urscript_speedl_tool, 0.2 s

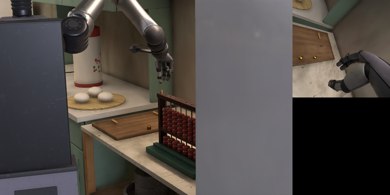R 52 393 1772, 0 100 -1, 43 0 90, 35, tips 12 15 105, 20 63 105, 5 63 105, -8 34 55. Base. Camera 628, -1 25 97, 100 3 0

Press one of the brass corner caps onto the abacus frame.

speedl(in_tool([0.105, 0.088, 0.138, 0.00, 0.00, -0.07]), a=5)
rq_move(143)
set_thumb([0.000, 0.000, 0.000])
set_index([0.000, 0.000, 0.000])
set_middle([0.000, 0.000, 0.000])
set_ring([0.000, 0.000, 0.000])
set_base([0.000, 0.000, 0.00])
